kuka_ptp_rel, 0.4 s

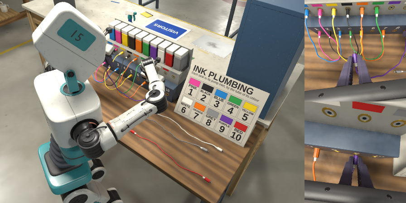R joints 101 -3 -100 69 -93 71 -128, 559 102 60, 34 13 -93, 37 -93 0, 13. L joints 145 62 -107 133 -73 100 -84, 350 283 209, 33 19 -92, 50 -87 0, 13. Torso joints 328. Base. Camera -88 -870 1071, 39 62 -69, 86 -51 3

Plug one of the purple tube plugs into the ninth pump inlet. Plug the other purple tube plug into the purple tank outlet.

R: PTP_REL {A1 -0.40, A2 -1.06, A3 -0.04, A4 -2.28, A5 0.02, A6 -0.15, A7 -1.18}
R: GRIP(0.0)
L: PTP_REL {A1 -0.06, A2 0.03, A3 -0.04, A4 -0.06, A5 -0.07, A6 -0.02, A7 -0.09}
L: GRIP(0.0)
